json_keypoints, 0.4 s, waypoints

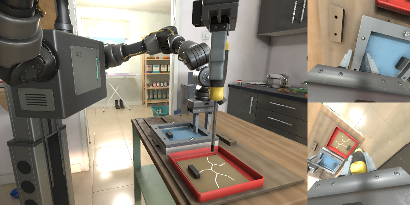R 545 -344 1196, 0 0 -100, -26 -96 0, 32. L 581 19 949, 1 0 -100, -92 -40 -1, 39. Base. Camera 474 -670 1216, -12 97 -23, 99 12 0
{"right": {"points": [544.2, -344.2, 1316.4, 551.6, -319.2, 1196.4, 537.7, -369.8, 1196.4]}, "left": {"points": [580.2, 18.3, 1069.4, 553.8, 6.8, 949.3, 608.0, 30.7, 949.6]}, "base": [0.0, 0.0, 0.000]}

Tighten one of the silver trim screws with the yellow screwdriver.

{"right": {"points": [542.5, -336.8, 1314.9, 545.4, -327.2, 1194.9, 540.2, -346.8, 1194.9]}, "left": {"points": [580.5, 19.0, 1077.1, 553.8, 7.4, 957.0, 608.0, 31.3, 957.2]}}
